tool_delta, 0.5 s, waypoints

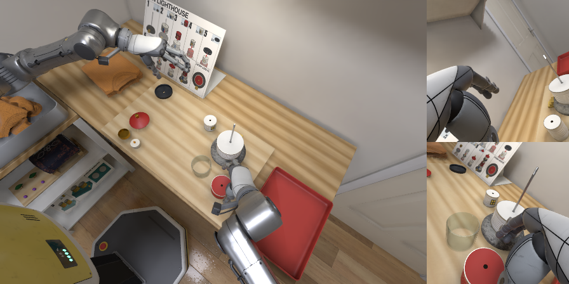R 59 631 154, -25 97 3, 12 0 99, 94, tips 10 -4 134, 25 106 135, 7 106 135, -11 43 71. L -128 492 501, 47 88 -3, -88 47 6, 104, tips 9 10 133, 26 -112 135, 6 -113 135, -11 -43 72. Base. Camera 1537, 3 90 44, 100 -3 0

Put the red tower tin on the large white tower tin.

R500500544500500500483t502510500i500490500m500490500r500500500 L500500500t500500500m500500500r500500501 B500500500
